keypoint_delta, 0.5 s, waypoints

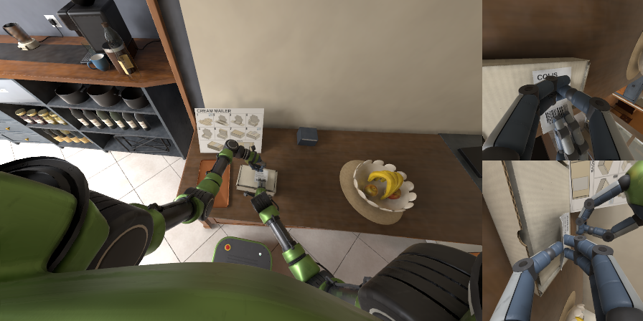R 112 850 363, 13 47 87, 6 -88 46, 0, tips 0 -6 145, 12 7 146, -12 5 146. L 118 844 446, 52 85 -11, 83 -53 -17, 0, tips 0 -1 141, 12 2 144, -12 3 143. Base. Camera 950, 0 86 51, 100 0 0

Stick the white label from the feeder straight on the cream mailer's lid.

R499500500501500501501500500t500509496i500491496m500488494 L505531499500499502500499502t500483489i500514492m500514492 B500500500
